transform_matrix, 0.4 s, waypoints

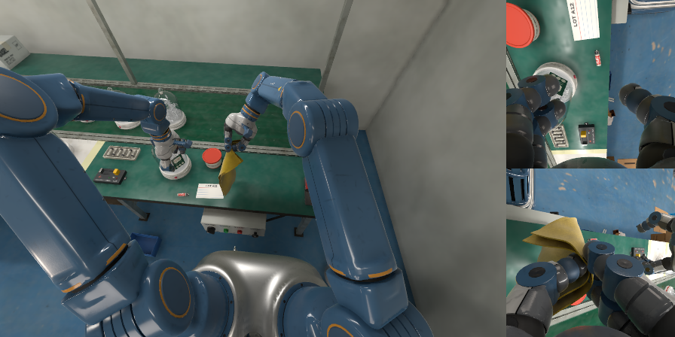R 494 133 321, -46 51 -73, 1 82 57, 0, tips 0 -15 115, 16 2 117, -17 2 116. L 460 332 267, 0 0 -100, -100 0 0, 56, tips 0 40 116, 15 -39 117, -15 -38 117. Camera 52 8 850, 56 6 -83, 10 -99 0
right matrix: -0.886 0.008 -0.463 0.494 -0.259 0.820 0.510 0.133 0.384 0.572 -0.725 0.321; gripper: 0.000; thumb: 0.000 -0.015 0.115; index: 0.016 0.002 0.117; middle: -0.017 0.002 0.116
left matrix: -0.001 -1.000 0.004 0.460 -1.000 0.001 -0.003 0.332 0.003 -0.004 -1.000 0.267; gripper: 0.056; thumb: 0.000 0.040 0.116; index: 0.015 -0.039 0.117; middle: -0.015 -0.038 0.117

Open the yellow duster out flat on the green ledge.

right matrix: -0.884 0.003 -0.468 0.493 -0.264 0.822 0.505 0.136 0.386 0.570 -0.725 0.322; thumb: 0.000 -0.013 0.114; index: 0.015 -0.001 0.115; middle: -0.015 -0.001 0.115
left matrix: -0.001 -1.000 0.004 0.459 -1.000 0.001 -0.003 0.332 0.003 -0.004 -1.000 0.267; middle: -0.015 -0.039 0.117
